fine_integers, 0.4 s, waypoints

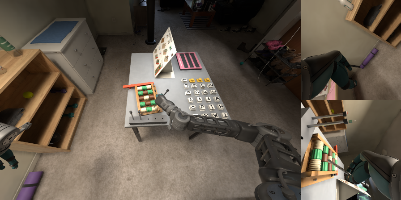R 540 -218 151, 70 -39 -59, 67 66 35, 3, tips 15 37 124, 24 56 125, 6 55 125, -11 43 55. L 427 545 185, -47 16 -87, -28 -96 -2, 21, tips 15 -21 124, 15 -72 125, 7 -44 74, -10 -41 66. Base. Head -20 57. Camera 225 -24 694, 51 -19 -84, -35 -94 0
53963,-21794,15076,10238,19547,-305,293,1531,3720,12445,2367,5573,12532,634,5452,12511,-1074,4285,5549,42687,54481,18494,-29222,4138,7675,2126,1469,-2139,12409,1492,-7176,12518,660,-4355,7374,-985,-4050,6606,0,0,0,-3553,10010

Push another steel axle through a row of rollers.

56159,-25248,14438,13455,20274,-250,0,1531,4620,12245,2327,5219,12423,612,4998,12337,-1076,4288,5542,42700,54478,18481,-29223,4139,7675,2114,1428,-2133,12408,1487,-7155,12514,657,-4366,7396,-982,-4045,6565,-2,-3,0,-3543,10008
